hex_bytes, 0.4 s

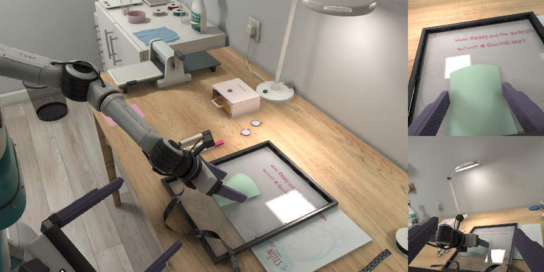R -97 462 394, 59 9 80, 70 43 -57, 128. L 75 724 726, 62 71 34, 48 0 -88, 91. Camera 756, 0 61 80, 100 0 0

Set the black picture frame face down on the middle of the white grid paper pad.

8008008008008008000007F57FD811800800800100
